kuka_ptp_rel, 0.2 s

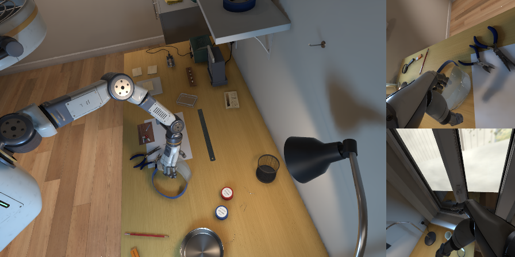R joints 135 33 -63 100 -92 105 -52, 387 -44 742, 44 64 -63, 77 -63 -10, 96, tips 15 -12 123, 21 106 124, 4 106 125, -13 107 122, -28 104 102. L joints 56 81 -125 65 162 -45 -166, 206 488 51, 19 21 -96, 13 96 24, 77, tips 15 -1 124, 21 -93 126, 4 -93 125, -13 -93 121, -27 -92 108. Torso joints 672. Camera 636 178 934, -43 45 -78, 81 57 -12

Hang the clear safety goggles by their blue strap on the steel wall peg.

L: GRIP(68.0)
L: SET_thumb({thumb_x 0.0, thumb_y -3.0, thumb_z 0.0})
L: SET_index({index_x 0.0, index_y 4.2, index_z 0.0})
L: SET_middle({middle_x -0.1, middle_y 4.4, middle_z 0.2})
L: SET_ring({ring_x 0.0, ring_y 4.0, ring_z 0.0})
L: SET_little({little_x -0.8, little_y 5.8, little_z 1.3})
